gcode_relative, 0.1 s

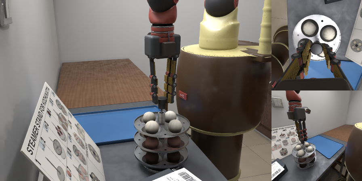R 440 255 228, 0 0 -100, 100 -3 0, 32. Camera 799 912 490, -37 -88 -31, -92 39 -2

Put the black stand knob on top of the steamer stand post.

G91 G1 X-0.2 Y0.2 Z-3.6 A0.0 B0.0 C0.0 S0.3
